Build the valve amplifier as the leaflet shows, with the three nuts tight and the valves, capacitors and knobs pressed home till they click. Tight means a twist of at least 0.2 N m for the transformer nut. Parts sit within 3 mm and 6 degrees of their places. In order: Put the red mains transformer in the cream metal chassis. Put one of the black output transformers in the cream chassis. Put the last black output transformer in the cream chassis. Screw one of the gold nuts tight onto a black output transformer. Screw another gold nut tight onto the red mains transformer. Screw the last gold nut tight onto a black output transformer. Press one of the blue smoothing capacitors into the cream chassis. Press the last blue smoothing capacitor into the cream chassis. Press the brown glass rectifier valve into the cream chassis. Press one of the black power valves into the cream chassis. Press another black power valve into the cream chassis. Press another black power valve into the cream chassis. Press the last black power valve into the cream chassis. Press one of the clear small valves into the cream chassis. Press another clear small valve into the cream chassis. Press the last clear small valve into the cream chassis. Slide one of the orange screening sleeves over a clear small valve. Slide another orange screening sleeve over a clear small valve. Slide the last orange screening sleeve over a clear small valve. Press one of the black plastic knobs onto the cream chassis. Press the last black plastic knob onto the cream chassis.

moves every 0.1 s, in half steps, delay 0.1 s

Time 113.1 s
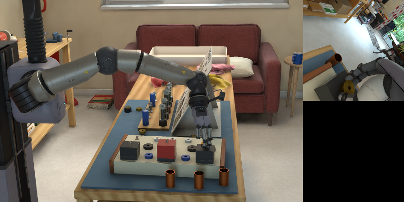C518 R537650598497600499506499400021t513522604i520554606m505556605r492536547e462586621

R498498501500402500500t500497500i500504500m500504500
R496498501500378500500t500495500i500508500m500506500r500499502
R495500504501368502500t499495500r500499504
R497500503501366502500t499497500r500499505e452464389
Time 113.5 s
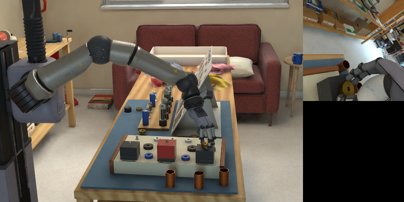C518 R538650598498600497550499414029t514518605i520559606m505560605r492536547e456575616

R497500505503368501500t499500500i500501500r500499505
R499500504502374499500r500499504
R499496503502380499500r500499503e464576337
R500496500501386497500r500500502
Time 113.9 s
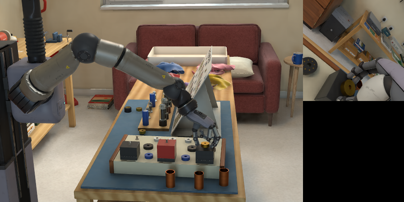C518 R538651599498600497597501474035t513515605i520563606m505563605r492534553e449572595

R501494496501388497500
R500496494502386499500r500500501
R499498496502382499500
R497500499502398499500
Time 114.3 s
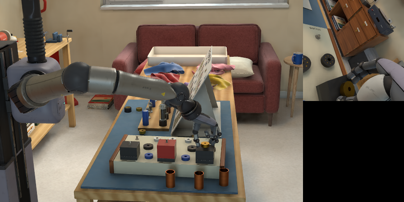C518 R539650599501600496591501541034t512516605i520563606m505563605r492534555e446590576

R498500501503436497500
R497498503501472497500
hold
hold
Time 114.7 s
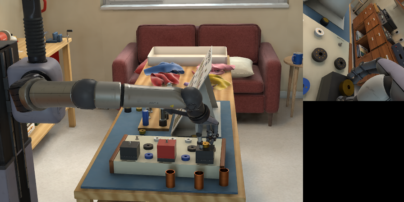C518 R539650599503600499564499577034t512516605i520563606m505563605r492534555e451599577

hold
Rt500506500i500494500m500496501
R499500503498502501500
Rt500506500i500494500m500495500
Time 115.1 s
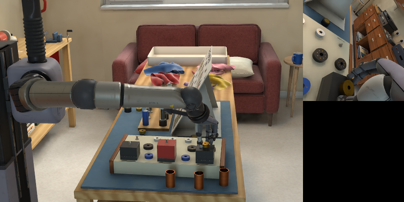C518 R539650599503600498564500577029t512519605i520560606m505561605r492534555e451599577

R499498503500510500500t500505500i500495500m500494500
R499496503500544500500t500504499i500497499m500498499
R498496501500582500500t501514496i499494498m500495498r500500498e463446477
R497498503500608500500t502521493i498491497m500492496
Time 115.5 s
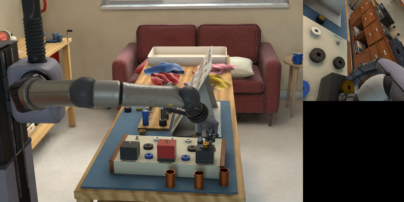C518 R539651599502600497574501567021t512522605i520555605m505556605r492534555e450598576

R497498505499612498500t503521493i498490497r500500497
R498498507501612497500t503522492i498489496m499490496
R499498504501612497500t504524491i498488496m499489496r500500498e517384627
R498496501499616498500t505525489i498488496m499488495r500500498
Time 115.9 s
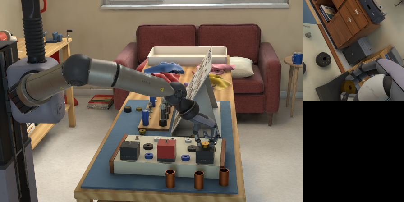C518 R538651599500600497600500508018t510524604i520554605m505556605r492534552e446582580

R499496498497624499500t506525490r500500498
R499496498497630499500t506523491m500489495r500500498
R501496497497634499500
R500496500499634498500t503521492i498489496m500491496r500501498e548554594
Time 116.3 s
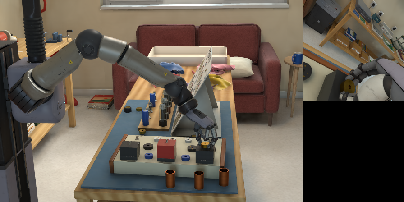C518 R538651598498600497579500439018t513524604i520555605m505555604r492534550e451570607

R500496500499632498500t502521492m500492497
R500496500497620499500t501521493i499491497m500493498r500501498e550598536
R499496503498580501500
Rr500501499
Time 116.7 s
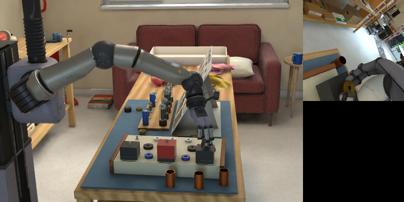C518 R537651598497600499516499401019t512523604i520554605m505555605r492535548e460581620

R496496501t504520493i499492498
R496496501500502500500t504519494i499493498m500493497
Rt504518494
Rt502512497i499495499m500495498
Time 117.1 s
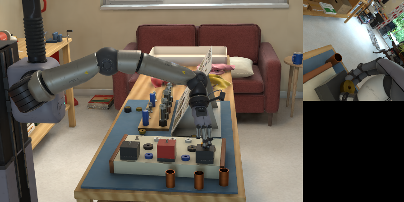C518 R537651598497600499506499400019t512524604i520554605m505556605r492536547e462586621

R498496501500498500500t500503500i500499500m500499500
R497496499500484500500t500499500i500501500m500501500
R497496499500446500500t500498500i500502500m500502500
R496498501500406500500t500497500i500504500m500504500
R496498501500378500500t500496499i500506500m500506500r500500501e448412446
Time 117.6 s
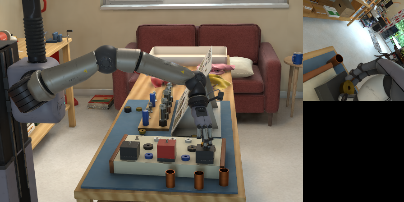C518 R537650598497600498516499401023t512520605i521555605m505557605r492536547e461583620

R494498502503368501500t500496499i500505500r500499504
R497500503503366501500r500499504
R497500505503368501500t500499500i499502500r500499505
R498500507502374499500r500499504
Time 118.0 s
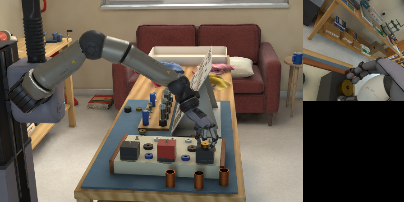C518 R538650597498600497579500438033t512516604i521561605m505562605r492535550e452570609

R499498504502380499500r500499504
R500496500501384497500
R501496496501384497500
R500496494502382499500
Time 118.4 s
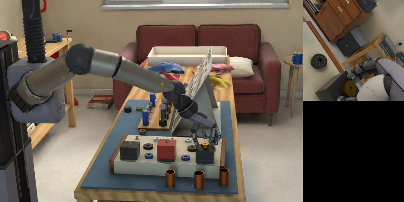C518 R538651599499600496600501507034t512516604i520563605m505563605r492534555e447578584

R499496496502378499500
R497498499502398499500
R496500501503436497500
hold
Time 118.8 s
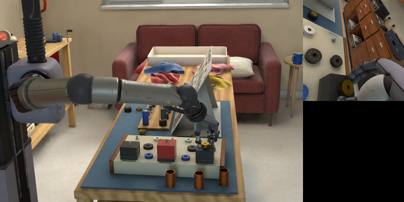C518 R539650599501600497573501569034t512516604i520563605m505563605r492534555e449597576

R497498503
R497496503500498500500
R499498503
hold
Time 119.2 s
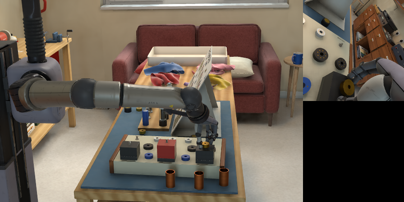C518 R539650599503600499564499577034t512516604i520563605m505563605r492534555e451599577

hold
R499498503498502501500t500504500i500495500m500495500
hold
R501498502498504501500t500504500i500495500m500495500
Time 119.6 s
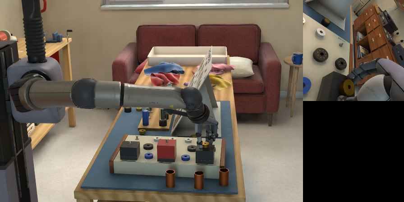C518 R539650599502600498564500577030t512518604i520560605m505560605r492534555e451599577

R501498502500510500500t500503500i500495500m500495500
R501498502500544500500t500503500m500496500
R499498503500582500500t500503500i501500500e463448477
R497498503499608498500t501504499i500497499m500498499
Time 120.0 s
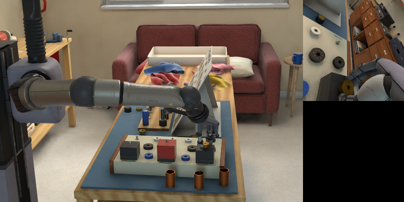C518 R539651599501600497574501567022t512521604i520556606m505555605r492534555e450598577

R496498506499612498500t502518495i499490497m499493497r500500498
R496498508501612497500t504529488i497483494m499487494
R497496505499612498500t506532486i497483494m499485493r500500497
R499494503499616498500i497483494m500485493e527412643
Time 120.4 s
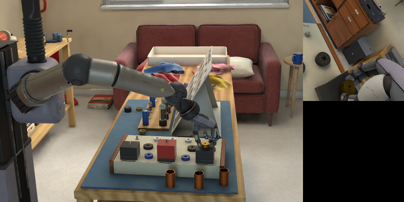C518 R539651598500600497600501507017t509524603i520554605m505553604r492534554e446582580

R499494503497622499500t508529487i498483494r500500498
R501494502497630499500t507527489i498483494m500487494r500500498
R501494502497632497500t506523491i499486495m499489495r500500498
R501496504497634497500t505520493i499488496m499491497r500500498e549550597
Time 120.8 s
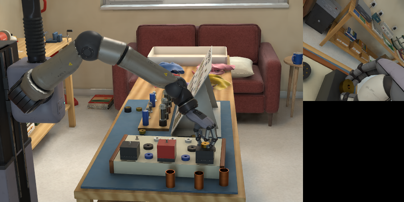C518 R538651598497600497579500439017t511524604i520554605m505553604r492534551e451570605

R501496504497634499500t505516495i499491497m500494498r500500498
R501496504499620498500t505513497i498493498m500496499r500501498
R500496506500580500500t505511498i498495499m500498500
Rt505509498i499497499m500499500r500501499
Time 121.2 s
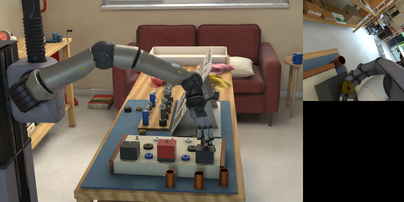C518 R537651598497600498516499401019t511521604i520553605m505552605r492534548e460581619

Rr500501499
Rm500498499
Rt505511497i499495498m500497498r500501499
Rt503508498i499496499m500498499
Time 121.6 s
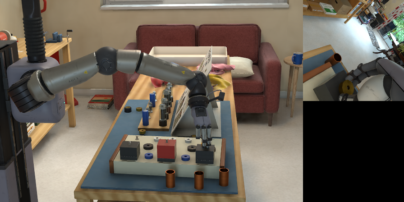C518 R537651598497600499506499400019t512522604i520554605m505553605r492535547e462586620

Rt501502500i500499500m500499500
R501498504500486500500t500499500i500501500m500501500r500499501
R501498504500446500500t500498500i500502500m500503500
R499498504501404502500t501497500i500504500m500504500e456418464
R497498503501378502500t501495500i500506500m500507500r500500501
